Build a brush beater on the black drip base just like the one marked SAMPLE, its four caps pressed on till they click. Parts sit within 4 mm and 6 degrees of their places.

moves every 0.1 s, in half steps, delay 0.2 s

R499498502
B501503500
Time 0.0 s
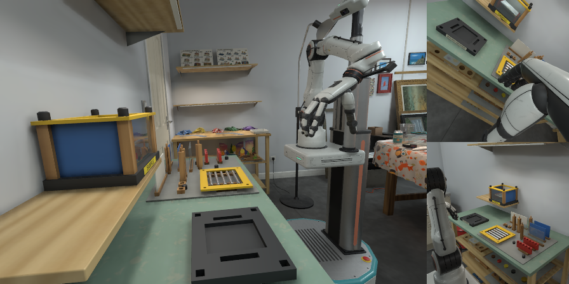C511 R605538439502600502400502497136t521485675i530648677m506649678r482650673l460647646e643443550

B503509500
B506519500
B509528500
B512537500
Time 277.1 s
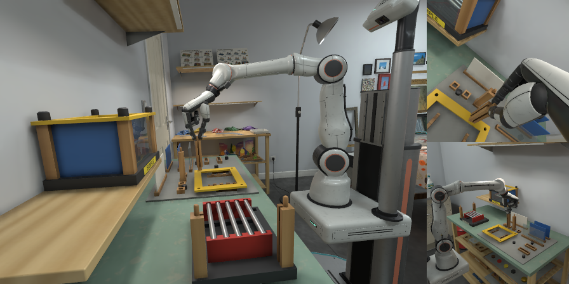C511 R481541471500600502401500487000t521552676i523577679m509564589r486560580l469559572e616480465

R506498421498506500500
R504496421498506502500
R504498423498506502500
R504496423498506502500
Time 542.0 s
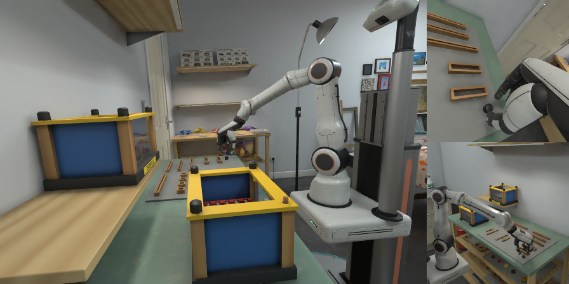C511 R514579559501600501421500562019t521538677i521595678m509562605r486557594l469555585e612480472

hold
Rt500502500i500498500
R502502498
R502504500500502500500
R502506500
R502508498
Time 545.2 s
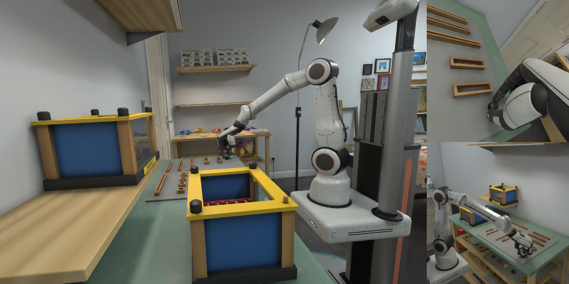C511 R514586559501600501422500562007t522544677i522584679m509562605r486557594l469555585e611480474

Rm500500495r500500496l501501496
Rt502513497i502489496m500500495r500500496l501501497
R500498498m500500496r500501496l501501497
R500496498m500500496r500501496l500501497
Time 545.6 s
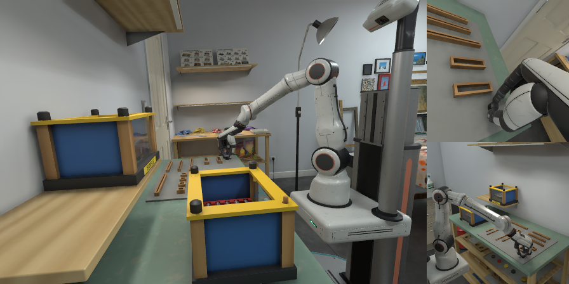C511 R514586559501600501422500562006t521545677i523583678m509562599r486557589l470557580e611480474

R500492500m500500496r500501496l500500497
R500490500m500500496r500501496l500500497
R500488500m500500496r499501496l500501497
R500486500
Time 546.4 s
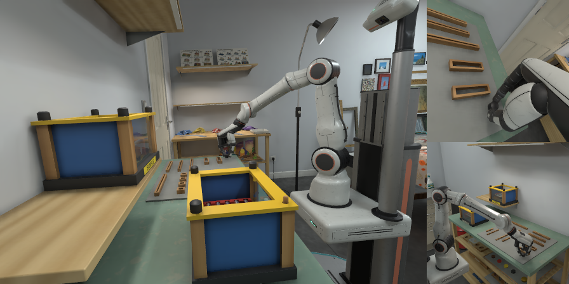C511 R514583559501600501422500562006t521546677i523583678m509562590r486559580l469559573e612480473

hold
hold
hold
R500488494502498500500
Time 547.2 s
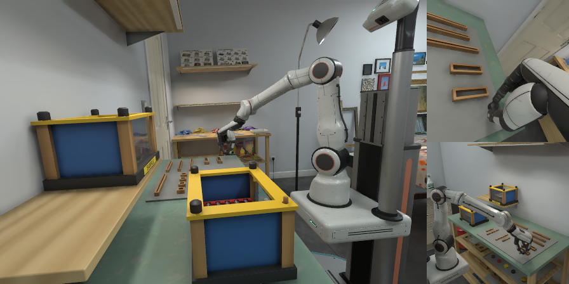C511 R513578558501600502421499561006t521546677i523583678m509563589r485560580l469559572e613480471

R490462443498488500500
R487466437498488500500
R485470433498488500500
R485476431498488500500
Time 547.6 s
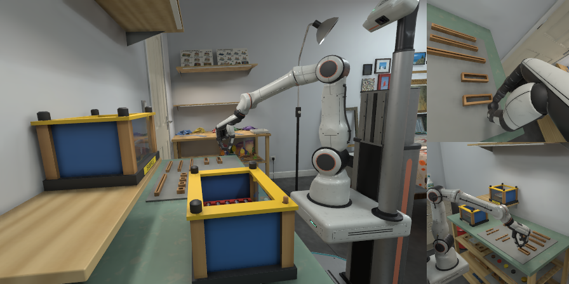C511 R512569548501600502417499555006t521546677i523583678m509563589r485560580l469559572e618479466

R487480431498488500500
R489484431498488500500
R487484429498488500500
R489486431498488500500
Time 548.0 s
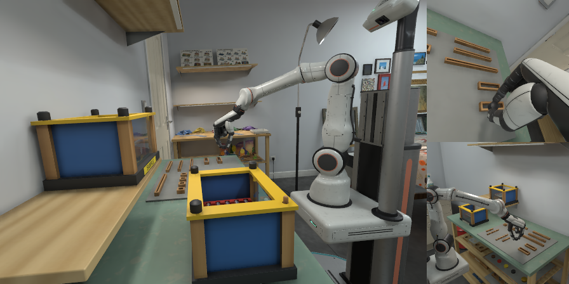C511 R509564533500600502412499548006t521546677i523583678m509563589r485560580l469559572e624480461

R491486428498488500500
R491486428498490500500
R491486428498490500500
R493488428498490500500
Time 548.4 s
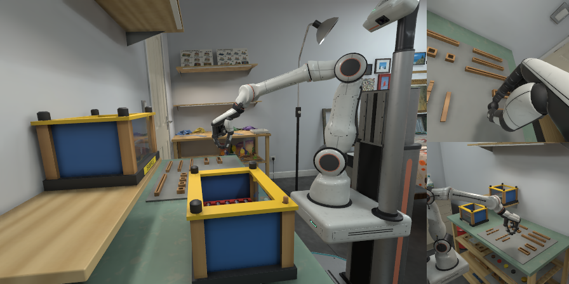C511 R507561518500600502408499540006t521546677i523583678m509563589r485560580l469559572e630480458

R495488428498490500500
R497488428498490500500
R497488428498490500500t503512497i501489497m500501500r500501499
R499488428498490500500
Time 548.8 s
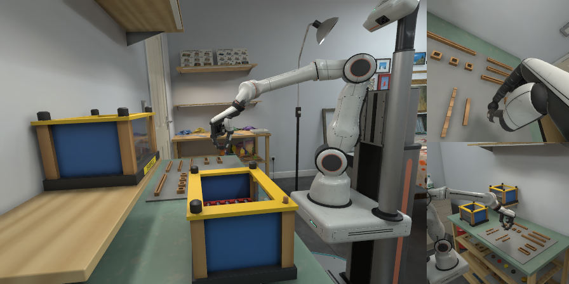C511 R505558500500600503405499532006t521546677i523583678m509563589r485560580l469559572e638482457

R501486430498490500500
R503484430498490500500
R505482429498490500500
R505482429498490500500
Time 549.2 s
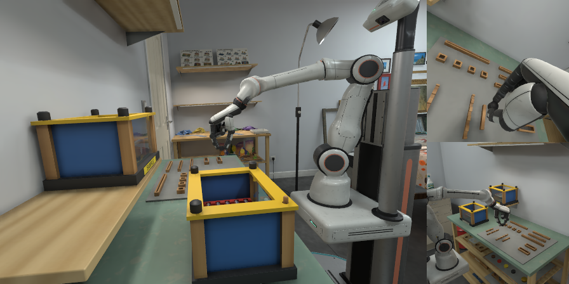C511 R505555486500600503404499526006t523546677i522584678m510564589r486561579l469559572e642483458

R505482429498490500500
R505484429498490498500
R505484429498490498500
R505482429496490500500
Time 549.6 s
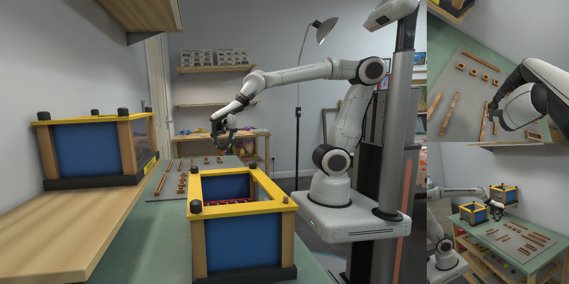C511 R507551468499600503402499518006t523546677i522584678m510564589r486561579l469559572e647484463

R507482429496490500500
R507484429498492498500
R505484429498492498500
R505484431498492500500t500511497i502488496
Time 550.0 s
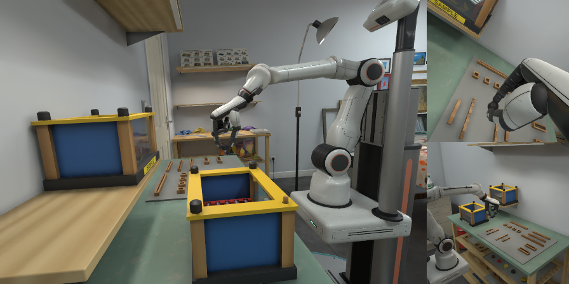C511 R508547452499600503401499512006t523546677i522584678m510564589r486561579l469559572e648484468

R505484431498492500500
R507484429498490498500
R507484431498490498500
R507486431498492498500
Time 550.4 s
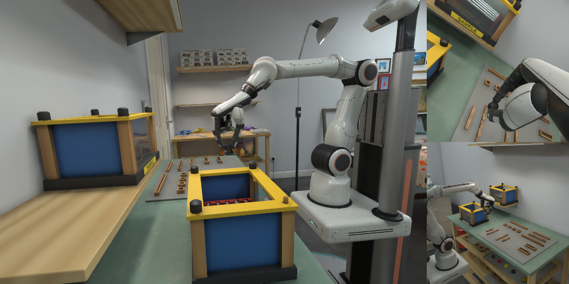C511 R509544437499600503400499506006t522546677i522584678m510564589r486561579l469559572e645484473

R507486431498494500500
R508486439498494500500
R506488451498494498500
R503492464
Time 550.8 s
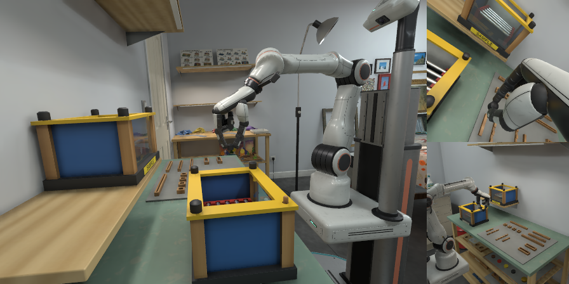C511 R511541421499600503400499500006t522546677i522584678m510564589r486561579l469559572e640483475

R502494474498496500500
hold
R502498498
hold
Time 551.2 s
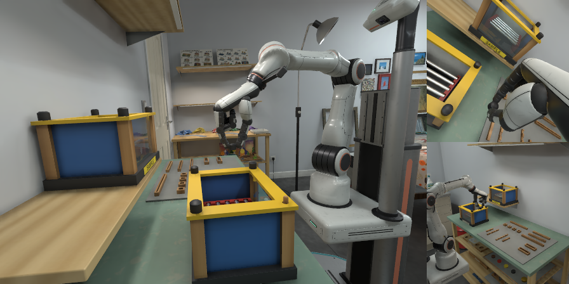C511 R512539414500600503400500497006t522546677i522584678m510564589r486561579l469559572e638482475

hold
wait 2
R500500504
hold
hold
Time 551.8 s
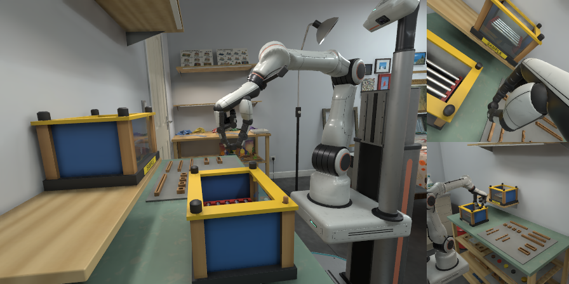C511 R512539414500600502400500497006t522546677i522584678m510564589r486561579l469559572e638482475

hold
R507498491
R515498481
R522498468
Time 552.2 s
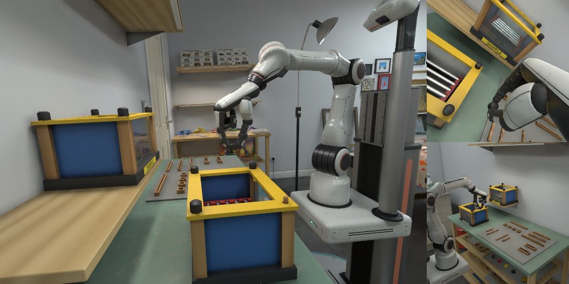C511 R513539413500600502400500497006t522546677i522584678m510564589r486561579l469559572e638482476

R525498456
R528496446
R528498440500500498500
R525498438
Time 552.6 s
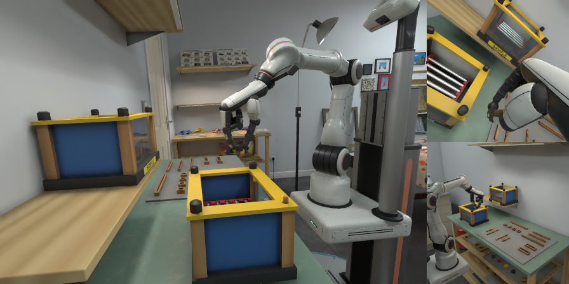C511 R517539406499600502400499497006t522546677i522584678m510564589r486561579l469559572e637482477

R521500434
R515500435
R513500433
R511500433
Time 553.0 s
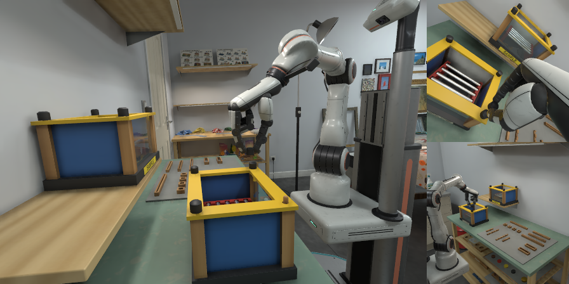C511 R523539390500600503400500498006t522546677i522584678m510564589r486561579l469559572e629481476

R511502433
R509502433
R509502431
R509502431
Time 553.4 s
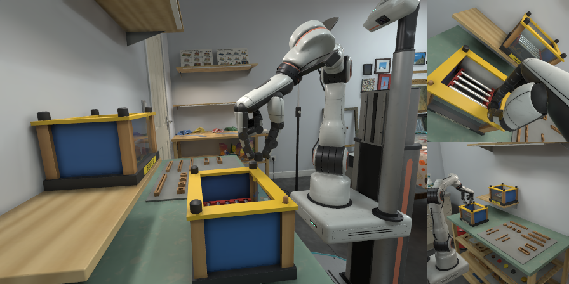C511 R525539377500600503400500498006t522546677i522584678m510564589r486561579l469559572e623480471

R507500433
R507500433
R507502435
R507504433
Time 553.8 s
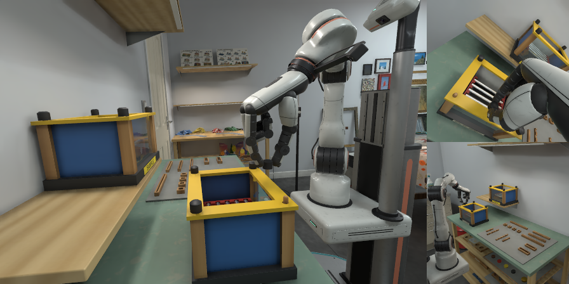C511 R527540359500600503400500498006t522546677i522584678m510564589r486561579l469559572e615480459

R507506433
R506512445
R505516458
R504516474
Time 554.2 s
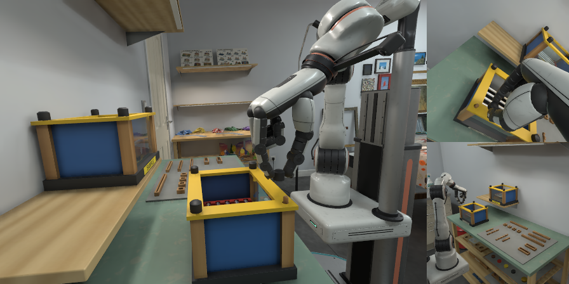C511 R528542345500600503400500498006t522546677i522584678m510564589r486561579l469559572e610482448

R503516488
R500510498
hold
hold
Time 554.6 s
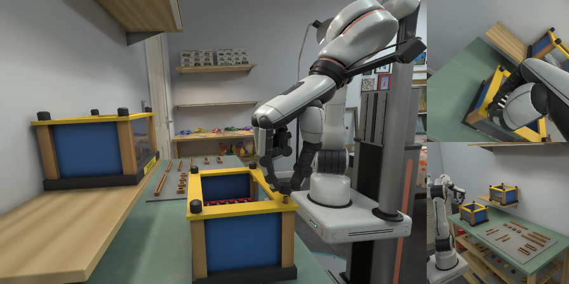C511 R529545341500600503400500497006t522546677i522584678m510564589r486561579l469559572e609482445

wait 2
R502498502
hold
R504498502
R504500502
